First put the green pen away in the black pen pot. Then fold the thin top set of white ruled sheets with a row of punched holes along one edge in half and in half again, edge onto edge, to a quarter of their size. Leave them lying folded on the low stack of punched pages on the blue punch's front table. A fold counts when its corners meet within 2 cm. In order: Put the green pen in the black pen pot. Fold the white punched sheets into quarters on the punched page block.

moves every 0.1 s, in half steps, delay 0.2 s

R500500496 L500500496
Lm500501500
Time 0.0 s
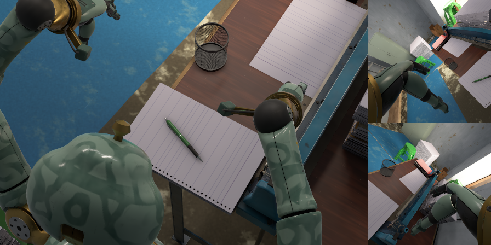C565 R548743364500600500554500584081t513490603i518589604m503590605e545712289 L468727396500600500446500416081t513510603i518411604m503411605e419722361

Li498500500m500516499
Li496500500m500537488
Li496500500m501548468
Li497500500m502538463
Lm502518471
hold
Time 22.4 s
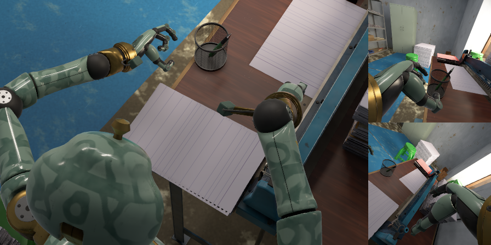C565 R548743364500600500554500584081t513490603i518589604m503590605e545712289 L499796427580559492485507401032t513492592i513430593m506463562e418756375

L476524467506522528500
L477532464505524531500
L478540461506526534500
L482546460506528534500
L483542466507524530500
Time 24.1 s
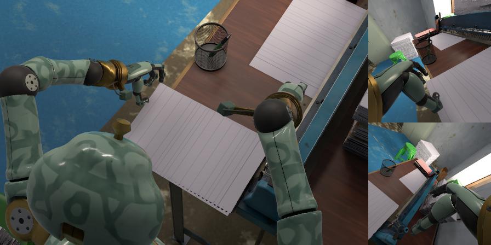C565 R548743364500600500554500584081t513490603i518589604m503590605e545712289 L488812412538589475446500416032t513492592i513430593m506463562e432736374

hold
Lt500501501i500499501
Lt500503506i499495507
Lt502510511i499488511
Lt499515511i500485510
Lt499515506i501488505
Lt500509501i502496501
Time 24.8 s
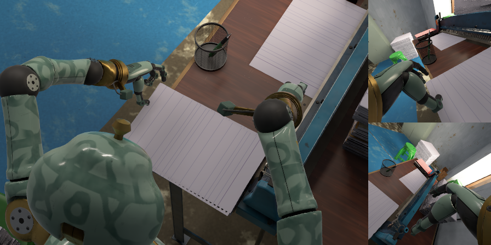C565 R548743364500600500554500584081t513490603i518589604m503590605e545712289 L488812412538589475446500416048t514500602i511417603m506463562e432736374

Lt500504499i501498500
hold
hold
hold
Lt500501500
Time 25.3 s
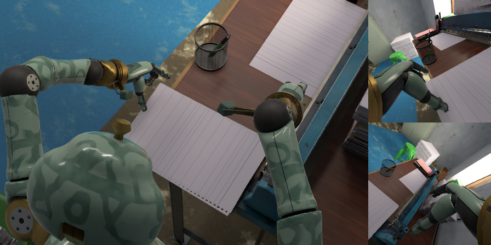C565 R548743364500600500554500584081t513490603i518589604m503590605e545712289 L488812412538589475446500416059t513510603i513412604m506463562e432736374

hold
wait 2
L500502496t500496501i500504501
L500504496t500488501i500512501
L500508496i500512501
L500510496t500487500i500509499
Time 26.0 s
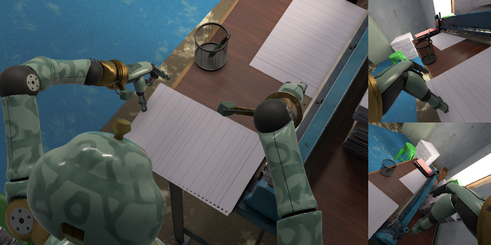C565 R548743364500600500554500584081t513490603i518589604m503590605e545712289 L488813412538589476446500416054t513507604i513417606m506463562e432737374

L501510497502502499500t500489500i500507499
L501510497t500494500i500502500
L498512496t500496500i500503500
L500512496t500497500i500504500
L500512496t500493500i500508500m500500498
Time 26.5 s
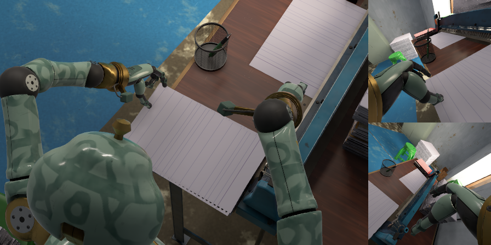C565 R548743364500600500554500584081t513490603i518589604m503590605e545712289 L488816412538589476446500416034t513493604i513428605m506463562e431740375

L500510496t500498500i500502500m499500500
L500512496t500501500i500499500
L498514496
L499510498
L500506496
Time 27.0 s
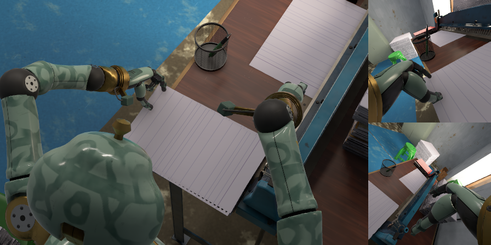C565 R548743364500600500554500584081t513490603i518589604m503590605e545712289 L488819412538589476446500416030t513490604i513432605m505464562e430743376

L502502495
hold
L500500496
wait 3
L500502496
Lt499500500
hold
L497502493
L491502489
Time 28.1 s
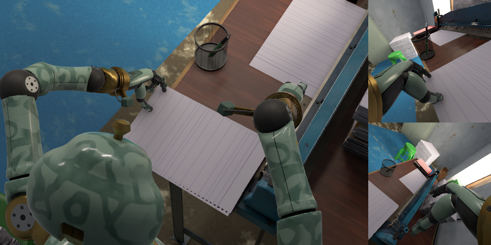C565 R548743364500600500554500584081t513490603i518589604m503590605e545712289 L488820412538589476446500416031t513491604i513431605m505463562e430744377

L486502484500498500500
L480502480
L478502479t498502500
L479502478t498503500
L485502481500498500500t497503500i499500500
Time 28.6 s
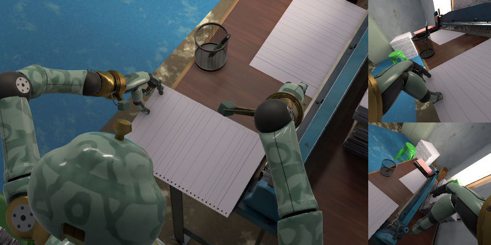C565 R548743364500600500554500584081t513490603i518589604m503590605e545712289 L485820409539589476447500415030t514489604i513431605m505463562e423745375

L489504485
Lt497503500
hold
L498504496t497504500
hold
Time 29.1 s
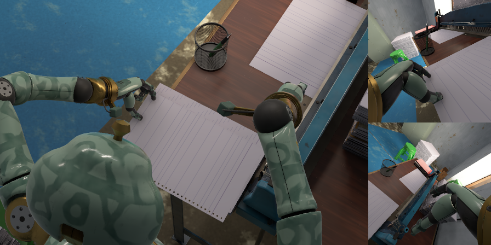C565 R548743364500600500554500584081t513490603i518589604m503590605e545712289 L482820407539589476447501415030t513490604i512430605m505463562e419746374

hold
R498504501500498500500 Lt496504500
R494512507502492499500
R489522516502486499500 Lt496505500
R485534524502480499500
R477546532502472499500e501512526 Li501500500
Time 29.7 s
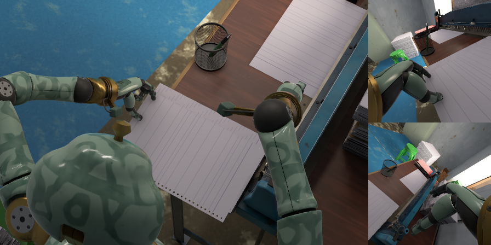C565 R548745365500600501550499587081t513490603i518589604m503590605e546713290 L482820407539589476447500415030t513490604i512430605m505463562e419746374

R469558538504466498500e500514529
R461570539506460499500e504520533
R452580539507454501500e507526536 L498502495i500499500
R442588537511450504500e507530541
R432594530512448508500e507532541 L498502496t496505500
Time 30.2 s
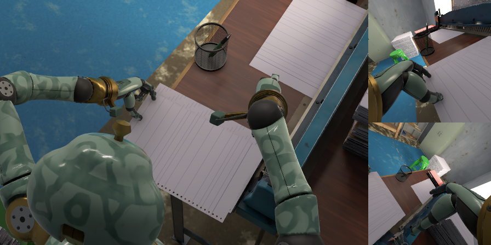C565 R539761376501600503521496598081t513490603i518589604m503590605e547717298 L482820407539589476448500415031t513491605i513431605m505463562e419745374

R425596518516448511500e508538542
R418596508521450513500e508544542
R413592497524452515500e508548542 Lt496503500
R410584485526456519500e507552541 Lt496502499
R412574474529462522500e506556539
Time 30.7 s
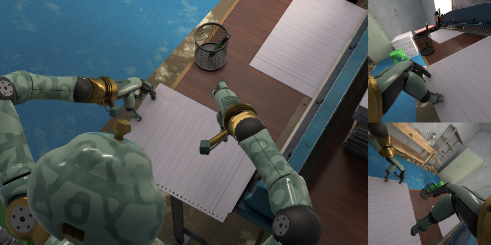C565 R519787383488598516474482595081t513490603i518589604m503590605e547726308 L482820407539589476448500415033t513493605i513430605m505463562e419745374

R417564465532468523500e507560536 Lt496501499
R425552459533476525500e506562532 Lt498501500i500502500
R433540453533484525500e502562530 Lt499495500i500506500m500500499
R443530451530492524500e502558523 Lt500492500i500509500m501500497
R457520453529500520500e496556521
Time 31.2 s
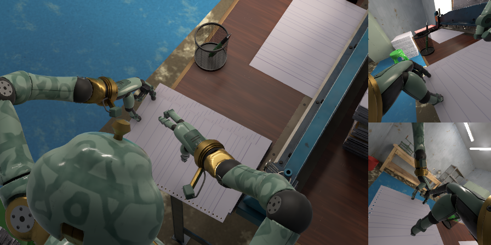C565 R496804376462585536455449574081t513490603i518589604m503590605e547740318 L482820407539589476448500415033t513493604i513430605m505463562e419746374

R469514455526506519500e493552518 L501504497m500500497
R481508456523510516500e491550515 L501504497t500495500m500500497
R491504460521514513500e490542513 Lt499499500i499500500
R498502466517516510500e491536510 Lm500500501
R501502469514516507500e491532509 Li500501500
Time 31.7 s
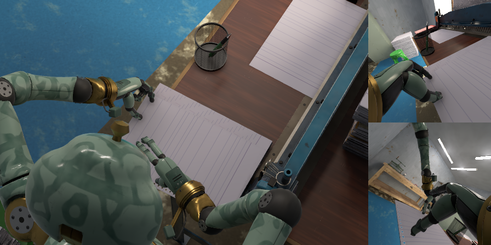C565 R486808365451566557469426559081t513490603i518589604m503590605e545753322 L482820407539589476447500415025t514487605i513436605m505463558e419746374

R506500473511514506500e492528506 Lm500500503
R505500478509512505500e495522504 L498502496
R505500482505510502500e493516503 Lm500500502
R505500487504508500500
L500502496
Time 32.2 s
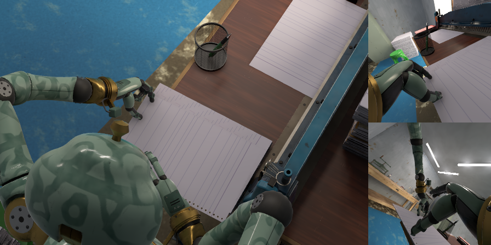C565 R487808358456556570481418554081t513490603i518589604m503590605e543761324 L482820407539589476447500415025t514487604i513436606m505463560e419746374

R500500496
hold
L501504497
hold
L500502496
hold
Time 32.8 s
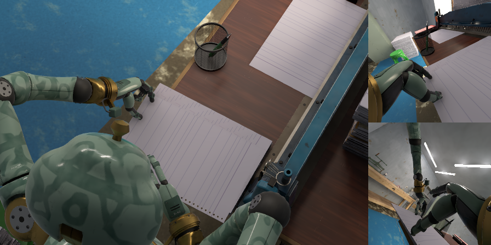C565 R488808357458555572483417553081t513490603i518589604m503590605e543762324 L482820407539589476447500415025t514488604i513436606m505463561e419746374

R501500497 L500504496
L500504496
Lt499499500
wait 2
R503508497
R503516497
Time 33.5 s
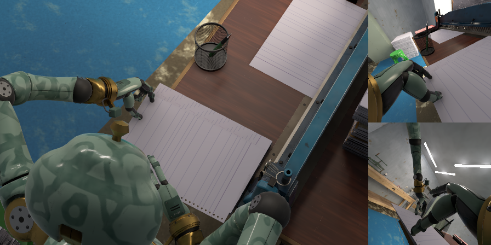C565 R488808357458555572483417553081t513490603i518589604m503590605e543762324 L482820407539589476447500415025t513487604i513436606m505463561e419746374

R504526500500498500500
R509534505
R514532516500498500500
R517522523
R518504527
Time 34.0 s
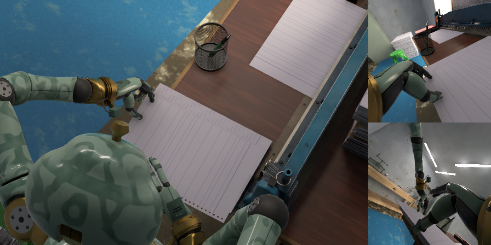C565 R489814358457555572482417553081t513490603i518589604m503590605e543766323 L482820407539589476447500415025t513487604i513436606m505463561e419746374

R518486527
R515466524497504499500
R512452521492508497500
R514448527489514494500
R517448534483518492500
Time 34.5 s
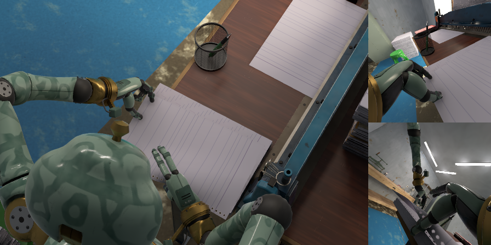C565 R493811366459557571482418555081t513489603i518589604m503590605e545758323 L482820407539589476447500415025t514487605i513436606m505463561e419746374

R521456543481522491500
R525468552479524492500
R530482559478526490500
R534494562478526490500
R533508560478526490500
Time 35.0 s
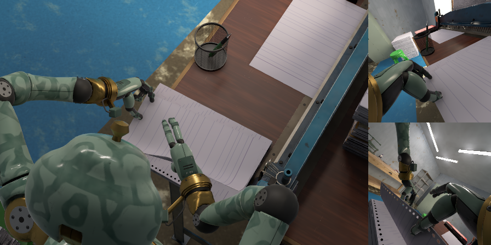C565 R500800378477572565489431572081t513489603i518589604m503590605e542740320 L482820407539589476447501415025t514487605i513436606m505463561e419746374

R534520557478526490500
R532528553480524489500t499501500
R529534551483520492500e471524519
R523534538487514495500e488538518
R518530527491510495500e498540514
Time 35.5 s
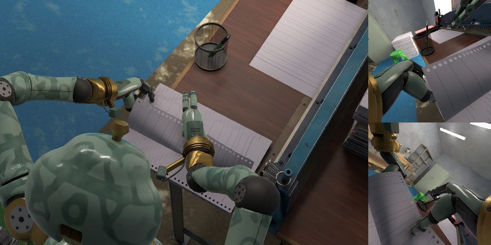C565 R509805394498585552502448586081t513490603i518589604m503590605e533739324 L482820407539589476447501415025t514487605i513436606m505463561e419746374

R514522516e502534510
R508514508499502498500e505526506
hold
L500502496
Rt500499500
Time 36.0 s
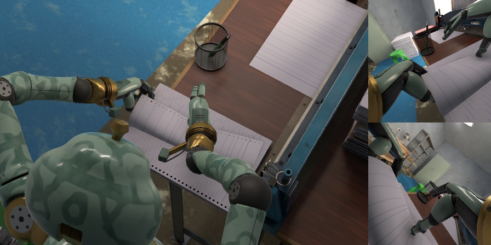C565 R513811400503589546506454588081t513490603i518589604m503590605e534746326 L482820407539589476447500415025t514487605i513436606m505463561e419746374

L500504496
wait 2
R501502497
hold
R503502501
R505502506
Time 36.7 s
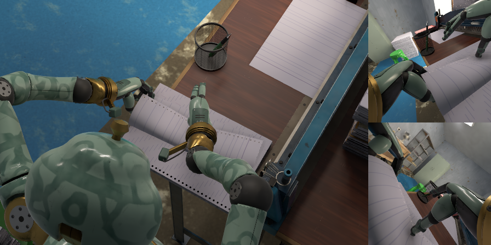C565 R513811400503589546506453588081t513489603i518589604m503590605e534746326 L482820407539589476447500415025t514487605i513436606m505463561e419746374

R507502510
R508502514
R511502515
R509502516t499501500
R508504512
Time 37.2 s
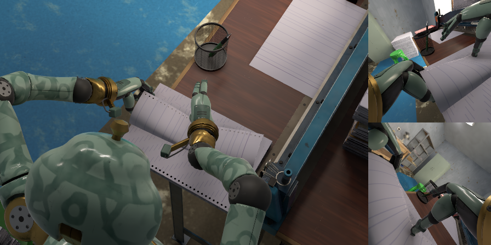C565 R514812404503589546506454588081t513489603i518589604m503590605e533748326 L482820407539589476447500415025t514487605i513436606m505463561e419746374

R505502506
R503500503
Rt500500499
L500502496
Rt501500499
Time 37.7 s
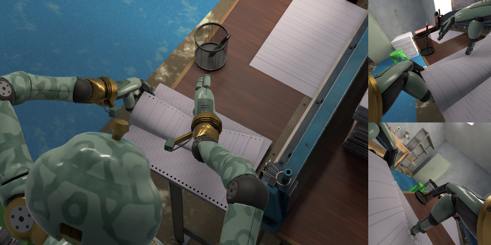C565 R516812407503589546506454588081t512490603i518589604m503590605e533750327 L482820407539589476447500415025t514487605i513436606m505463561e419746374

Rt501501500
L500504496
Rt501503501
R500500496t501503501
R501500493t501504501
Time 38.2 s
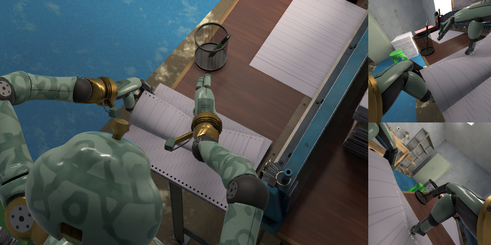C565 R516812407503588546506453588081t513491603i518589604m503590605e533750327 L482820407539589476447500415025t514487605i513436606m505463561e418746374

Rt500501501
Rt500497500
Rt499496500
Rt499496500
hold
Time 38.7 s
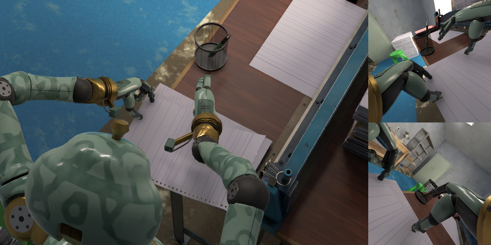C565 R516812406503588547506453588081t513492604i518589604m503590605e533750327 L482820407539589476447500415025t514487605i513436606m505463561e419746374

hold
hold
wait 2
L498504496499502498500
L498504496495504494500
L501504497493504490500
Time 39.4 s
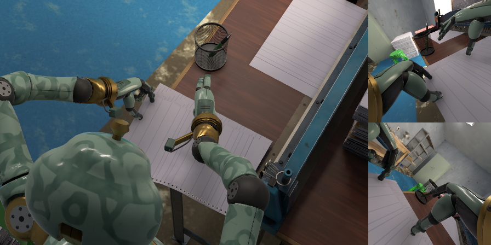C565 R516812406503588547506453588081t513490603i518589604m503590605e533750327 L482820407540588476447501415024t514487605i513436606m505463561e419746374

L501504497491506489500
L500504496490508487500t499499500
L500504496490508487500
L500504496490506487500i500501500
L500504496490506487500
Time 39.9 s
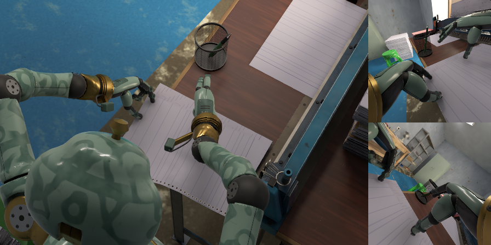C565 R516812406503588546506453588081t513490603i518589604m503590605e533749327 L482820407548581466442500418024t513487605i513437605m505463561e422746375

L500504496490508487500
L502502495492508486500
L502502495492506488500
L500502496494504492500t499499500
Lt499505500i500492500m500500501
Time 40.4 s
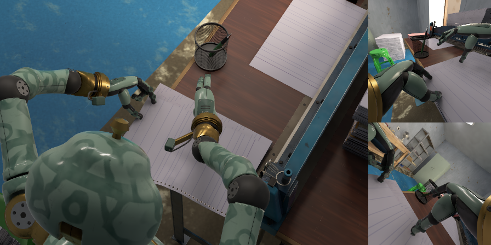C565 R516812406503588546506453588081t513490603i518589604m503590605e533749327 L482821406555571456437500422023t514486605i513438605m505463561e424751377

Lt499506500i500491500
Lt499507500i500490500
Lt498506500
Li499496499
L501502497497500503500
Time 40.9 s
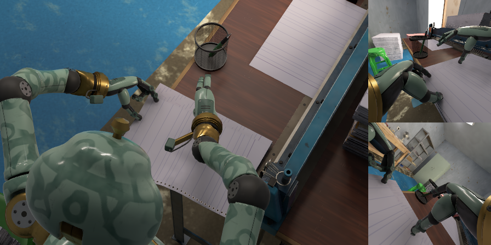C565 R516812406503588547506453588081t513490603i518589604m503590605e533749327 L483821406556569454437500423032t514491605i513428606m505463562e425752377

L501504497494500505500t498500500
Lt499493500i500505501m500500499
Lt500489499i500509500m500500497
hold
L500506496t500493499i499509500m500500497
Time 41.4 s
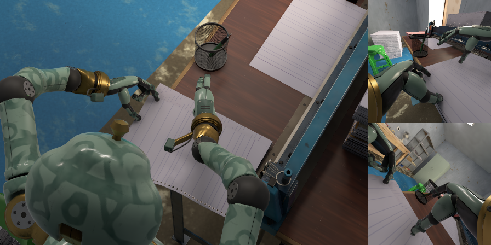C565 R515812406503588547506453588081t513490603i518589604m503590605e533749327 L483821406555569453437497423030t513488605i514428605m505463561e426751378

L499506494499502503500m500500497
L497504493499506503500t500499500i499505500
L498504495499508503500t500509501i499499500m500500504
L498506496499510503500i498499500
L498504495499510503500i498498500
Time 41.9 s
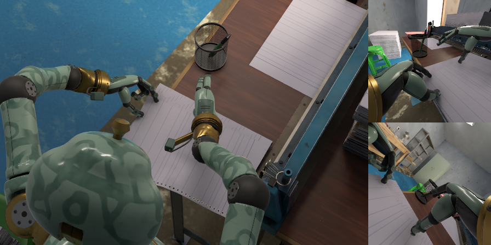C565 R516812406503588547506453588081t513490603i518589604m503590605e533749327 L483821407553569451434497425023t513483604i514432605m505464558e427752378

L498504496499510503500t499505500
L499506498499508503500t499502500i497500500
L500506496499506503500t500501500
L500506496
hold
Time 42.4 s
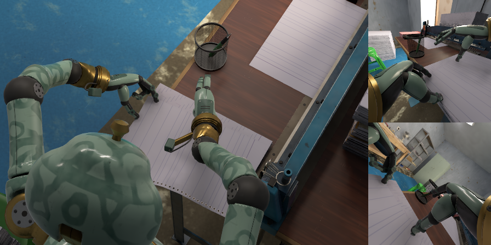C565 R516812406503588547506453588081t513490603i518589604m503590605e533750327 L482821407549569447428497430032t512491605i514430606m505463562e430754379

hold
R501504497
R501510497 Li497500500
R501514497 Li497500499
R499516498
R498510496 L499506494499496503500i497500499
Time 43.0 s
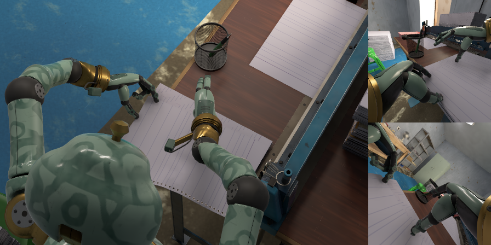C565 R516814406503588547506453588081t513490603i518589604m503590605e533751327 L482821407549569447428498431032t513492605i513430606m505463562e430754379

R497506493 L499506494499490503500i497500500
R493506490 L499506494499488503500i497501500
R491504484 L499506494499488503500
R490498483t502496499 L499508494499488503500i497501500
R490492483t503495499 L499508494499488503500
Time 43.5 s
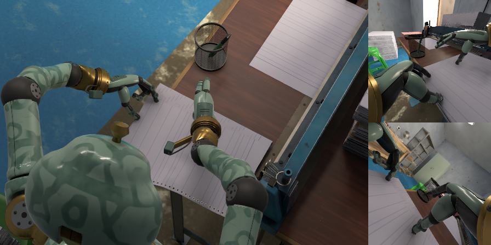C565 R515815405503589546506454588081t511493604i518589604m503590605e533751327 L482820406552569450433498426032t513492605i513430605m505463562e427752378

R488476479505498502500t502496499
R485462467508496503500t500499500
R476462447513490505500 L498506496497498503500i497501500
R467466430520486506500
R459468422524484509500t500501500 L498506496499498503500
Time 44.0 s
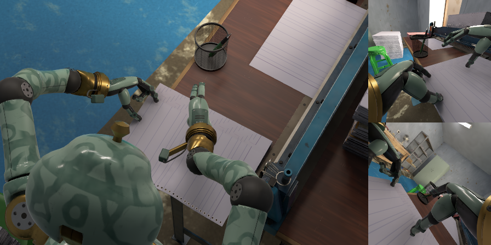C565 R511809398501586550504450586081t513489603i518589604m503590605e536744324 L483821406556569454437498422032t513492605i513430605m505463562e425751377

R455474419524482509500 L498508495501500502500
R453484418522478510500e524516494 L498508495501500502500
R453494418521474508500e517530499
R454502420523474507500e510536507
R454510422523476507500 Lt500499500
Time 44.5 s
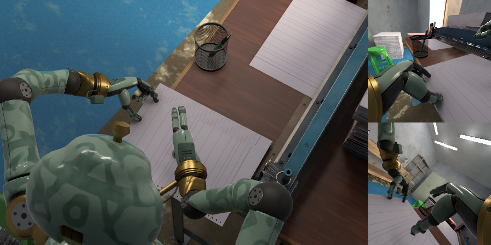C565 R499801377484573566495432574081t513490603i518589604m503590605e543745322 L483821406556569455438499422032t513491605i512430605m505463562e425752377

R459524428521478508500
R463534436518480507500
R470532448513484505500 Li498502500
R478524461511488504500e494550501
R488514479e505532496
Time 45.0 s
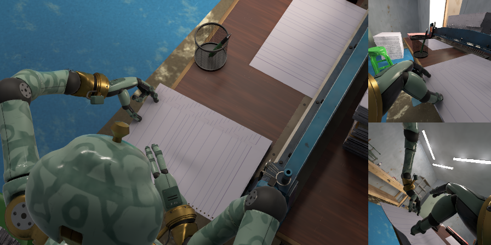C565 R487806358465558574486419557081t513490603i518589604m503590605e539761326 L483821406556569455438499422032t513491605i512430605m505463562e425752377

Re505508498 Li498503500
R501502497500498500500
L498506496
hold
hold
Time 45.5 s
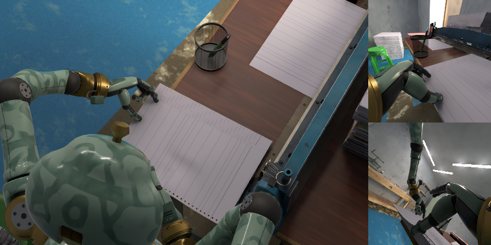C565 R485808355461555574485417553081t513490603i518589604m503590605e540765325 L483821406556569455438499422031t513491605i513430605m505463562e425752377

hold
R500500500
R500502500
hold
hold
hold
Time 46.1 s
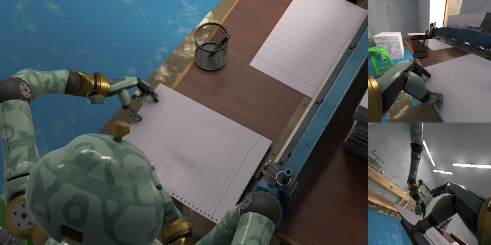C565 R485809355461555574485417554081t513490603i518589604m503590605e540765325 L483821406556569455438499422031t513491605i513430606m505463562e425752377

hold
hold
hold
Li498503499
hold
hold
L498506496
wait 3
Li498503500
Lt499500499
hold
L498506496501500502500t499500500
L498506496502500499500
Li498503500
hold
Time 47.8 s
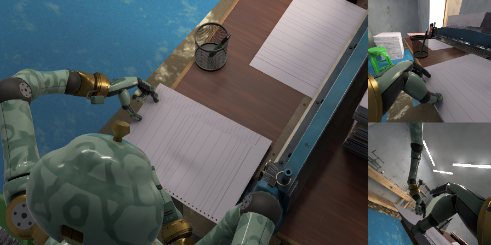C565 R485809355461555574485417554081t513490603i518589604m503590605e540765325 L483821406557569455438500422031t513491604i512431605m505463562e424752377

hold
Lt499501500i499502501
hold
Lt498501500
Li498501500
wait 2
Li499500499
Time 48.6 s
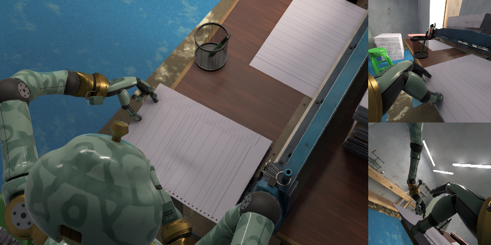C565 R485809355461555574485417554081t513490603i518589604m503590605e540765325 L483821406557569455438501422031t513491605i512431606m505463562e424752377

Lt498501500
hold
R501506497
R505516498500498500500 Lt497501500
R511530500500494500500
R516542502500492500500 Li499500500
R521538513499494498500
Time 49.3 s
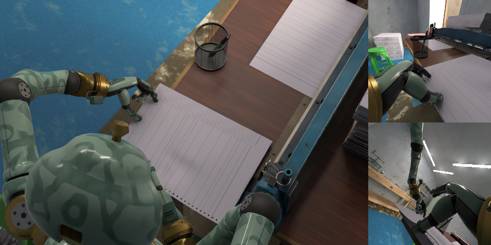C565 R486811355461555574485417553081t513490603i518589604m503590605e540767325 L483821406557569455438500422031t513491605i513431605m505463562e424752377

R524526524 Li499499500
R525510532498498501500
R524498535
R517482529 Lt496501500
R511466519 Lt496501499
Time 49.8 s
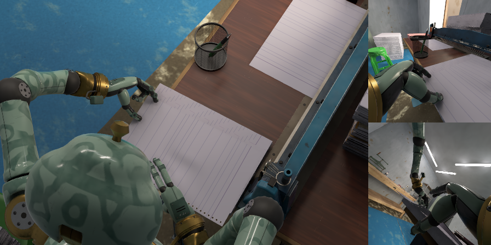C565 R491818361457555571482417553081t513490603i518589604m503590605e542767324 L483821406557569455438500422031t513491605i513431605m505463562e424752377

R508454512499504498500
R508448514494508496500
R512448523487516495500
R518452536482522493500 Lt496501500
R523464547478526490500
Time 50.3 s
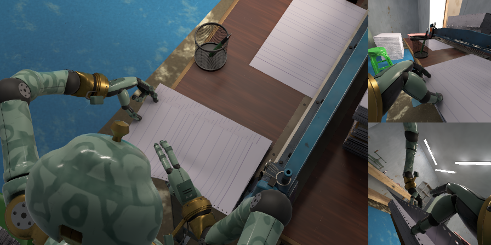C565 R495807367462559571483420557081t513490603i518589604m503590605e544752323 L483821406557569455438500422031t513491604i513431605m505463562e424752377

R527476556475526489500 Li499499500
R530490559476526491500
R533500560478526490500
R534512557478524490500 L500506496t495501500
R533520555479524492500
